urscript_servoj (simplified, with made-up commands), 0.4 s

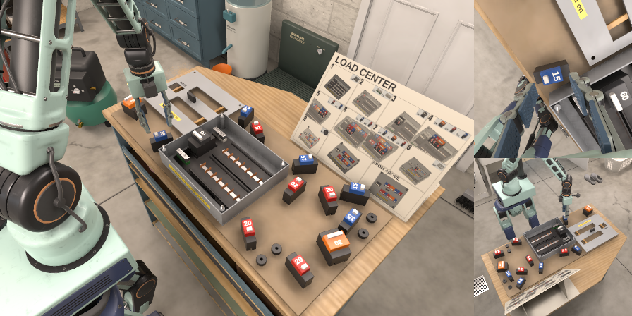R joints -23 30 18 117 -16 36 -21, 366 266 120, 0 -1 -100, 96 -29 0, 54. Torso joints 426. Base. Camera 80 -432 774, 43 50 -75, 75 -66 -1
servoj([-0.4099, 0.5260, 0.3164, 2.0341, -0.2821, 0.6294, -0.3641])
rq_move(155)
set_torso([0.426])
set_base([0.000, 0.000, 0.0000])

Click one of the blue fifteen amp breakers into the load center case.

servoj([-0.4099, 0.5356, 0.3172, 2.0343, -0.2816, 0.6198, -0.3643])
